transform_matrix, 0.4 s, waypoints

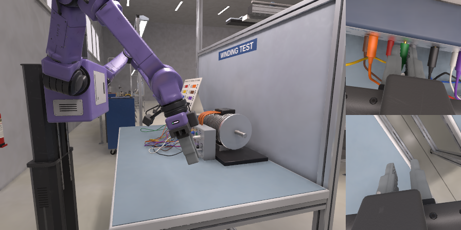R 466 -473 167, 33 -10 -94, -30 -96 0, 22. L 522 364 117, 48 7 -87, 14 -99 0, 11. Base. Camera 356 -955 351, 12 98 -14, 99 -12 -1
right matrix: 0.896 -0.296 0.332 0.466 -0.279 -0.955 -0.099 -0.473 0.346 -0.004 -0.938 0.167; gripper: 0.022
left matrix: 0.864 0.135 0.484 0.522 0.117 -0.991 0.068 0.364 0.489 -0.002 -0.872 0.117; gripper: 0.011
base: 0.000 0.000 0.000

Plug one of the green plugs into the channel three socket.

right matrix: 0.897 -0.296 0.329 0.468 -0.279 -0.955 -0.099 -0.472 0.344 -0.003 -0.939 0.166
left matrix: 0.858 0.133 0.495 0.534 0.114 -0.991 0.068 0.366 0.500 -0.002 -0.866 0.117; gripper: 0.000
